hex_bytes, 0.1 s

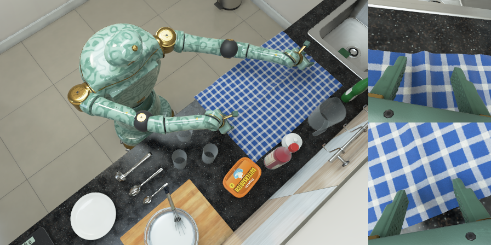R 204 1239 438, 46 85 27, 50 1 -87, 60. L 645 1238 791, 73 57 36, 46 -2 -89, 60. Camera 1280, -1 94 33, 100 1 0

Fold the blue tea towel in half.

7CD81084D8008008007377B67FC83D800800800741
